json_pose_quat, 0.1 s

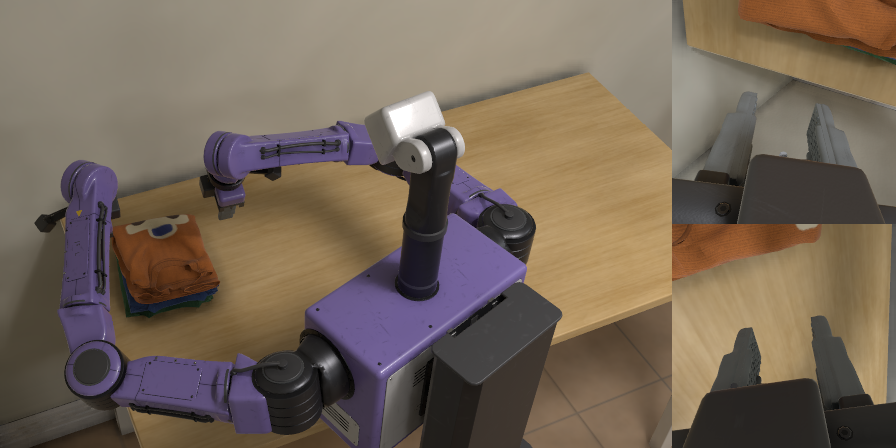R 555 5 176, 38 -15 -92, 85 -33 40, 40. L 644 235 176, 38 -14 -91, -85 33 -40, 40. Base. Camera -578 780 1466, 51 -49 -70, -67 -74 3
{"right": {"position": [0.555, 0.005, 0.176], "rotation": [0.170, 0.808, 0.552, 0.116], "gripper": 0.040}, "left": {"position": [0.644, 0.235, 0.176], "rotation": [0.118, -0.555, 0.806, -0.170], "gripper": 0.040}, "base": [0.000, 0.000, 0.000]}

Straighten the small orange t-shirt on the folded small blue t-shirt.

{"right": {"position": [0.588, 0.012, 0.161], "rotation": [0.209, 0.796, 0.549, 0.146], "gripper": 0.028}, "left": {"position": [0.663, 0.209, 0.161], "rotation": [0.145, -0.549, 0.795, -0.213], "gripper": 0.028}}
